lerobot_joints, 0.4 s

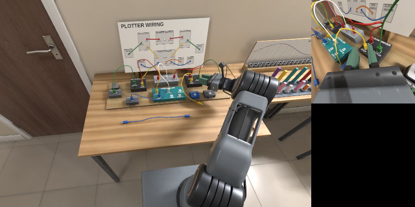R joints 35 58 78 86 74 46, 629 -183 103, 67 70 -24, 72 -69 -1, 24. Torso joints 471. Base. Head -7 52. Camera 15 157 693, 62 -7 -78, -11 -99 0
{"j1.pos": 35.4, "j2.pos": 58.5, "j3.pos": 78.1, "j4.pos": 86.1, "j5.pos": 74.1, "j6.pos": 45.5, "grip.pos": 25, "t1.pos": 471.1, "forward.pos": 0.0, "left.pos": 0.0, "turn_left.pos": 0.0, "pan.pos": -6.5, "tilt.pos": 51.5}

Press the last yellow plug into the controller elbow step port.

{"j1.pos": 33.5, "j2.pos": 48.9, "j3.pos": 77.2, "j4.pos": 51.6, "j5.pos": 71.5, "j6.pos": 70.0, "grip.pos": 25, "t1.pos": 471.1, "forward.pos": 0.0, "left.pos": 0.0, "turn_left.pos": 0.0, "pan.pos": -6.5, "tilt.pos": 51.5}
